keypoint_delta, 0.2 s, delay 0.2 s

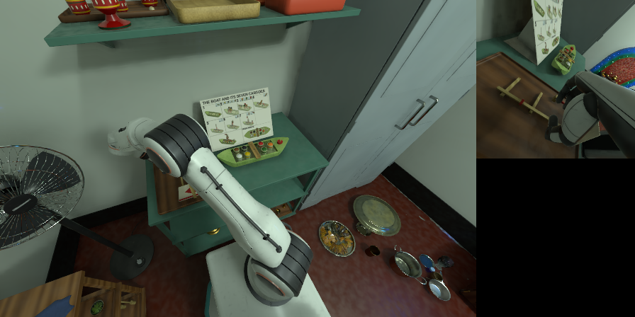R -299 700 525, 0 100 0, 93 0 37, 20, tips 24 37 155, 24 96 157, 9 62 105, -14 57 94, -30 55 84. Base. Camera 788, 0 76 65, 100 0 0

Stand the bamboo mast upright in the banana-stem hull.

R500500500399500459601500541t499447521i508551520m498583573r500499499l500500500 B500500500
